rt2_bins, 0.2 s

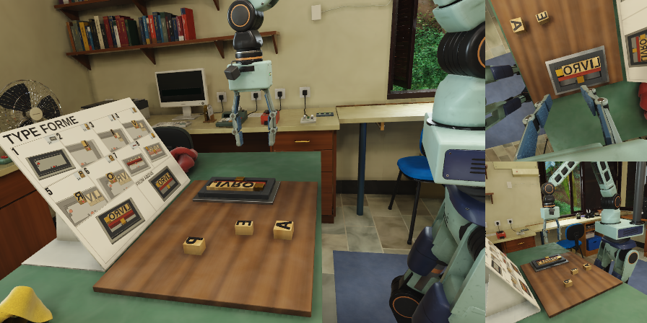R 486 73 1035, 0 0 -100, 99 16 0, 70. Base. Camera 188 792 1241, 40 -85 -33, -91 -40 -9

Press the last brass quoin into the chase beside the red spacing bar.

1 128 128 128 128 128 128 126 128 128 128
